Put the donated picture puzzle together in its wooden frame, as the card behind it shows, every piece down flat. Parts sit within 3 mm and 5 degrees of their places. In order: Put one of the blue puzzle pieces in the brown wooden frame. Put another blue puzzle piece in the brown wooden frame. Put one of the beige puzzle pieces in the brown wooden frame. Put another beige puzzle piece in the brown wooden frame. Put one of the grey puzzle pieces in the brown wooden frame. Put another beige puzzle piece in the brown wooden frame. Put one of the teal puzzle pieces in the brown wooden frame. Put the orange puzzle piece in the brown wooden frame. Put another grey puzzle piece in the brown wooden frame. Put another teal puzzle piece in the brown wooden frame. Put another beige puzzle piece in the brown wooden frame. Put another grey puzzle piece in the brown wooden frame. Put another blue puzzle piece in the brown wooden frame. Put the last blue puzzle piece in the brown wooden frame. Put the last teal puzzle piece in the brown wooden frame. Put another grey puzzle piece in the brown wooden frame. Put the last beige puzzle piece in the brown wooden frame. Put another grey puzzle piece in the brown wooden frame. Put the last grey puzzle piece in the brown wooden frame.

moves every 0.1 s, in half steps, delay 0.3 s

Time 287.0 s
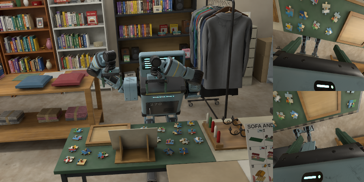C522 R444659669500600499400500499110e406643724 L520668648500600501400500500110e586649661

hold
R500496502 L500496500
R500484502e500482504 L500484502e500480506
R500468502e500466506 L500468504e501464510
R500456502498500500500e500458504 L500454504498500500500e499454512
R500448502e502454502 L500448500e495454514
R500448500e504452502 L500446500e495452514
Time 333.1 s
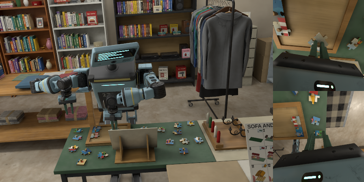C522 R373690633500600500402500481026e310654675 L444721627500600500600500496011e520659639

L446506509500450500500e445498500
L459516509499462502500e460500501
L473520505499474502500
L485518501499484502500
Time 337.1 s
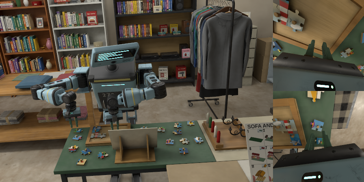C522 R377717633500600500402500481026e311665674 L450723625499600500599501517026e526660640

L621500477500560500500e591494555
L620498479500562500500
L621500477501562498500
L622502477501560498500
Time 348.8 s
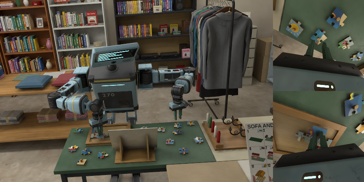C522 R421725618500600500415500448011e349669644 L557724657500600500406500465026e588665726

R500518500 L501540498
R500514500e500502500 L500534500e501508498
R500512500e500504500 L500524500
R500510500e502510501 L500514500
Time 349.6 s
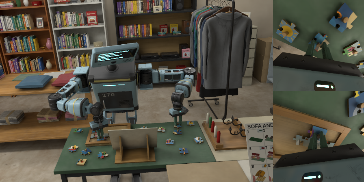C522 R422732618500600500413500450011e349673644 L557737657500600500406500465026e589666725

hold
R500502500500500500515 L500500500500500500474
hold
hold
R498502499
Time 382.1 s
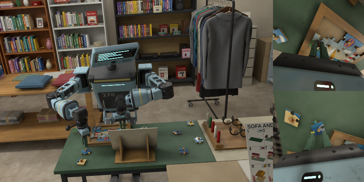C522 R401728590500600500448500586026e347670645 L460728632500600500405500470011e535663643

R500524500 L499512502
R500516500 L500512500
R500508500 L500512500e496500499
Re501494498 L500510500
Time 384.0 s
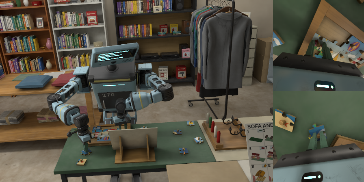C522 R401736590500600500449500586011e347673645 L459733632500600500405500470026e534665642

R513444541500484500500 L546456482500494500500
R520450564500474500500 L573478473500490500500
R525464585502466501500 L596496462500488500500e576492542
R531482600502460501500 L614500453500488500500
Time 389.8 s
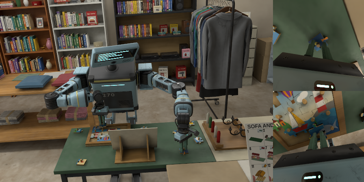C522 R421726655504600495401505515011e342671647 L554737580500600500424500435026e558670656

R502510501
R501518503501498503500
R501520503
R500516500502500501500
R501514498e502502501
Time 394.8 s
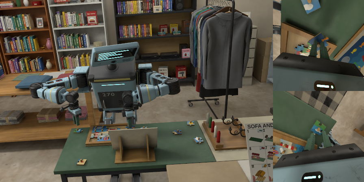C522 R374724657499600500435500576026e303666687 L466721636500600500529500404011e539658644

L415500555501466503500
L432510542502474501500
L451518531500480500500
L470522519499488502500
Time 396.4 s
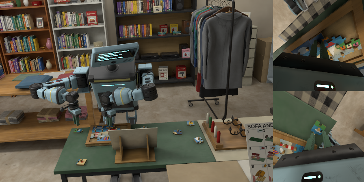C522 R374724657500600500435500576026e303666687 L434730656500600500569500427011e507662637

L500510500
L500506500
L500504500
hold
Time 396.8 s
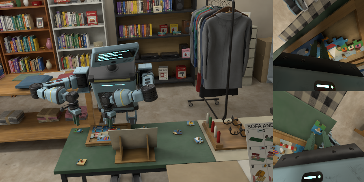C522 R374724657500600500435500576026e303666687 L434733656500600500569500427011e507663637

hold
L500500500500500500515
hold
hold
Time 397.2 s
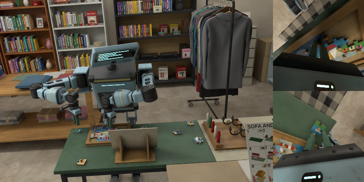C522 R374724657500600500435500576026e303666687 L434733656500600500569500427011e507664637

hold
L500492500
L500474500
L510458497500496500500
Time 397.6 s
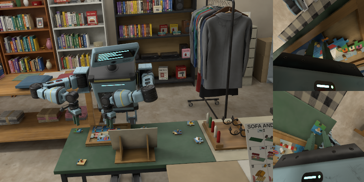C522 R374724657500600500435500576026e303666687 L434733656500600500569500427026e507664637

L525448494500488500500
L549458492500478500500
L575480486502466501500
L600496480502454501500e603490521
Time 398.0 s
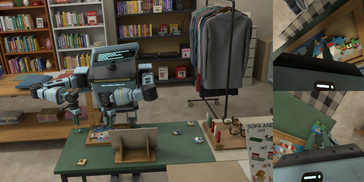C522 R374724657500600500435500576026e303666687 L435728655500600500569500428026e508661637

L619500476501446498500
L627500477501442498500
L631500476500442500500
L631500476500442500500e627500579
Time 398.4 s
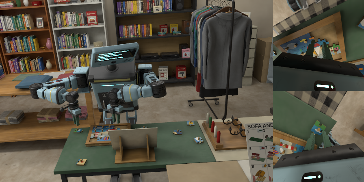C522 R374724657500600500435500576026e303667687 L453723652500600500588500452026e533657642

L629500476501440498500e618500586
L630500474501440498500e608506597
L629502476501442498500e592510600
L628498473498442499500e578504604
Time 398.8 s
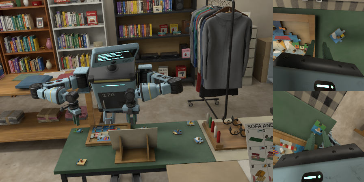C522 R374724656500600500435500576026e303666687 L482722647499600500600501494026e561657659

L629502476501442498500
L632498474501442498500
L630500474501442498500
L626500474501444498500
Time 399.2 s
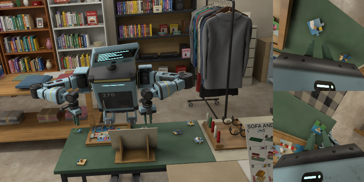C522 R374724657500600500435500576026e303667687 L506723642499600500594501533026e575659676

L614500477500448500500
L596502481498456499500
L573508485499466497500
L548510491501478498500
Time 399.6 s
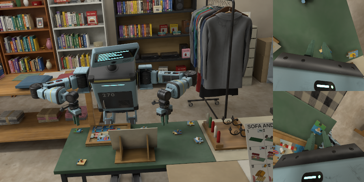C522 R374724657500600500435500576026e303667687 L538722636499600500568500573026e586663698

L527508495501488498500
L512506496
hold
L500502500500500500500
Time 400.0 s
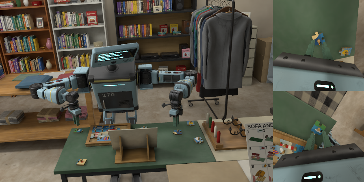C522 R374724657500600500435500576026e303667687 L552724634500600500550500587026e587664702

hold
hold
R500518500 L500518500
R500538500 L500536500
R500546500 L500544500
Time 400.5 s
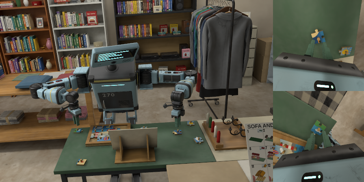C522 R374724657500600500435500576026e303666687 L553725634500600500549500587026e587664702

R500542500 L500540500
R499532502 L499532502
R499524502 L499524502e501496496
R500516500 L500516500
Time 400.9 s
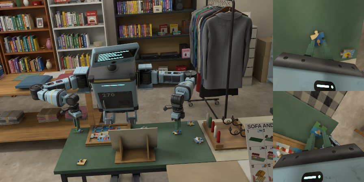C522 R374732656499600500435500576026e304670686 L553732634500600501549499587026e586665701

R498508499 L501508498
hold
R500502500
hold
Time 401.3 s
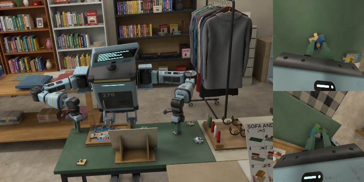C522 R374736657499600500435500576026e304671686 L553736634500600500549500587026e586665701

hold
L500502500500500500474
hold
hold
hold
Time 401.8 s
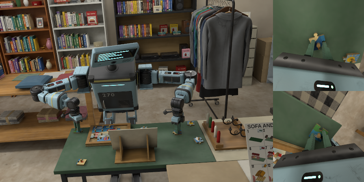C522 R374736657499600499435500576026e304672687 L553737634500600500549500587026e586665701

L500492500
L500476500
L496458501500504500500
L486446504500512500500
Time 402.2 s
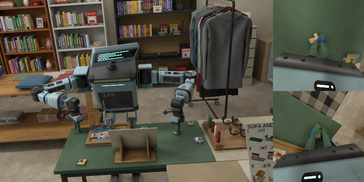C522 R374736657499600499435500576026e304672687 L553737634500600500549500587011e586665701

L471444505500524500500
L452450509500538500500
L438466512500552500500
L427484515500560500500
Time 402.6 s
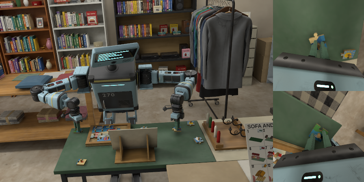C522 R374736657499600499435500576026e304672687 L552729634500600500552500585011e587664702

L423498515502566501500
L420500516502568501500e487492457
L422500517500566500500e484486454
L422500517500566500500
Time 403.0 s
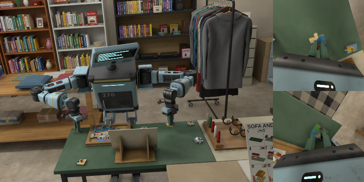C522 R374736657499600499435500576026e304672687 L539721637500600500579500561012e586662698

L422500517499566502500
L420500516499566502500
L422502517502566501500
L422500517502566501500e459486435
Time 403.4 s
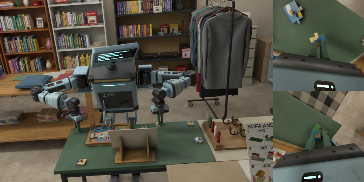C522 R374736657499600499435500576026e304671687 L520721641501600500600499508011e580660685

L422500517500566500500
L422500517500566500500
L421500514499566502500
L420500516499566502500
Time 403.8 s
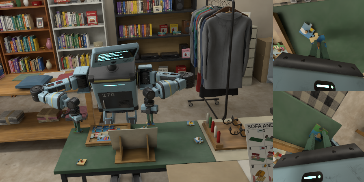C522 R374736657499600500435500576026e304672687 L503721644500600500591500459011e572658671

L422500517500564500500
L422500517502564501500e427494442
L422500517502566501500e429490448
L422500517500566500500e426494451
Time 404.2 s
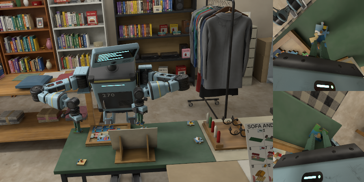C522 R374736657499600500435500576026e304672687 L485721648500600499560499420011e559657657

L422500517499566502500e422496458
L423498515499566502500e420498463
L425500514500562500500
L431502514500558500500
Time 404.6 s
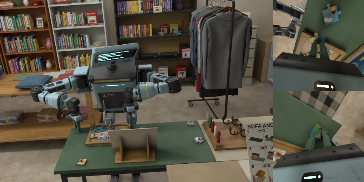C522 R374736657500600500435500576026e304672687 L468721652501600500514500401011e542656646

L443506512499548502500
L456514510499536502500
L470520506500526500500
L484520503500514500500
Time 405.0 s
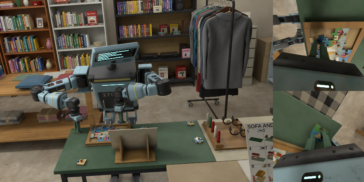C522 R374736656500600499435500576026e304671687 L452721655500600500468500405011e526657640

L493514502500506500500
L497506501
hold
hold
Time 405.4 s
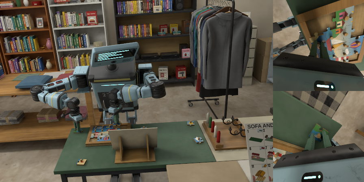C522 R374736656500600499435500576026e304671687 L447725656500600500453500412011e521659639

L502508501500496500500
L502514501500494500500
L502516501
L501514498
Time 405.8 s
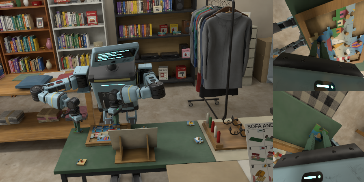C522 R374736656500600499435500576026e304671687 L447726656500600500453500412011e520660639

L500514500
L500512500
L500512500
L500512500
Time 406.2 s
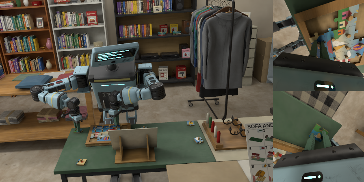C522 R374736656500600499435500576026e304671687 L447729656500600500455500411011e520662639

L500510500
L500508500
hold
hold
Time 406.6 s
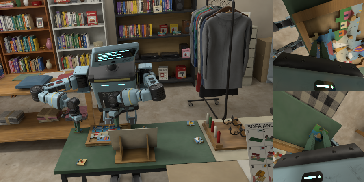C522 R374736656500600499435500576026e304671687 L447732656500600500455500411011e520663639

R499502502503500499474 L500502500500500500515
hold
R499502502500500500500
hold
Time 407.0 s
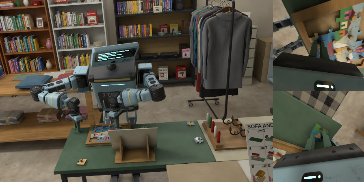C522 R374736656500600499435500576026e304671687 L447732656500600500455500411011e520664639

R500500500 L500498500
R500484500 L500484500
R503466499 L503466499e504472501
R514450496500492500500 L515454493500498500500
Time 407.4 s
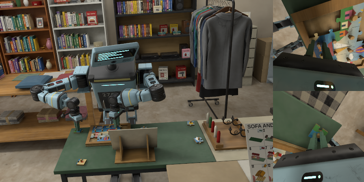C522 R374736657500600499435500576011e304671687 L447732656500600500455500411026e520664639

R527444495500482500500 L534454489500494500500
R552446491500470500500 L559472478500490500500
R574456488502460501500 L583492470500486500500
R590474485502448501500e569488399 L602500462500482500500
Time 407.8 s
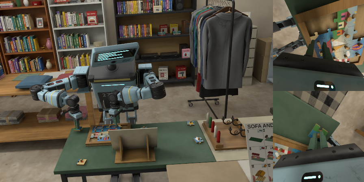C522 R376728656500600500432500573011e305668684 L449725655500600500456500410026e525658640

R599492484500442500500e582492400 L615500458500480500500
R605498486498440499500e593498405 L620500455500478500500
R605500484499440497500e597502418 L620500455501478498500
R605502484501440498500e602502428 L620500455501478498500
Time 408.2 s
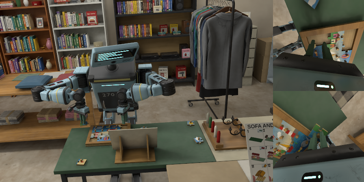C522 R392721654500600500411499546011e319666664 L468723648500600500467500406026e548658649

R605502484500440500500 L620500455500480500500
R605500484500440500500 L620500455500480500500
R605500484501440498500 L619502457501478498500e555504572
R605500484499440497500 L620500455499478497500e544498567
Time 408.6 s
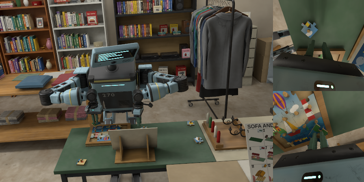C522 R412721651500600500400500508011e336666650 L491722640500600500481500402026e564658662

R603500485499440497500 L620500455499480497500
R596500487499444497500 L620500455500480500500
R585502488499452497500 L618500455500478500500
R568510488498462499500 L620500455499478497500
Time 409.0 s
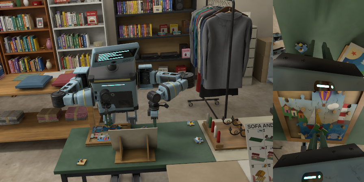C522 R438721647499600500409499458011e365667639 L521722629500600500499500400026e579660681

R548518491500472500500 L620500455499480497500
R529520495501482498500 L620500455499480497500e504498508
R516518497501490498500 L617500456499478497500e499494497
L608498458499480497500
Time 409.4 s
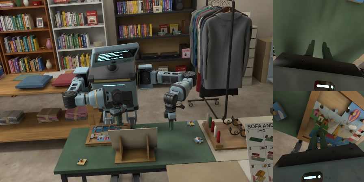C522 R454722645499600500426499432011e378667638 L543722621499600500513500401026e582661687

L596500464500484500500
R500500500 L576504472500486500500
L557508478499490497500
L533510484499494497500
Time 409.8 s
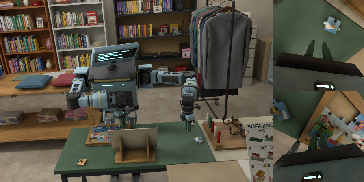C522 R458725644500600500433500426011e382669638 L571722611500600500529500404026e581661686

L516508491
L506504496
hold
hold
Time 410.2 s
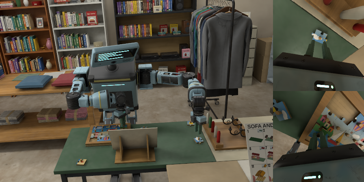C522 R458725644500600500433500426011e382669638 L582724607500600500536500407026e580662683

hold
hold
R500508500 L498518499
R500514500 L498536499
R501518498 L500544500
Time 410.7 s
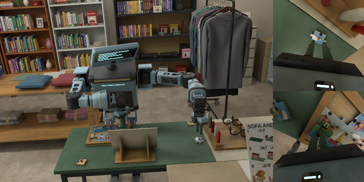C522 R458725644500600500433500426011e382669638 L583724607500600500535500407026e580662683

R501516498 L500542500
R500514500 L499534502
R500512500 L500524500
R500512500 L500516500
